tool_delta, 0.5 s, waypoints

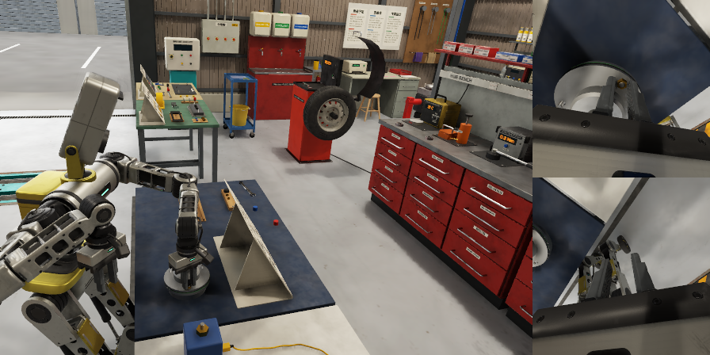R -358 654 758, 0 100 0, -39 0 -92, 29. L -194 816 962, 0 100 0, -75 0 -66, 18. Base. Camera 886, 3 41 91, 100 -6 0

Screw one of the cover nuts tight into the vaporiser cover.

R500500500 L500500500500500491491 B500500500
